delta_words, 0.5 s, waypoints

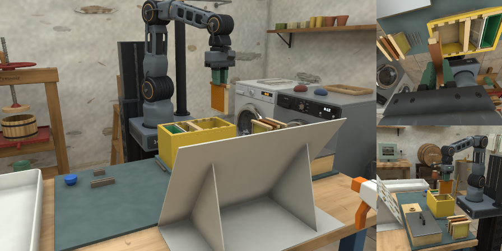R 110 140 1010, 1 100 0, -91 1 -42, 17. Base. Camera 441, 0 29 96, 100 1 0

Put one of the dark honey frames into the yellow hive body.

R left 116 down 19 near 55 tipaway 0 close 17 B500500500
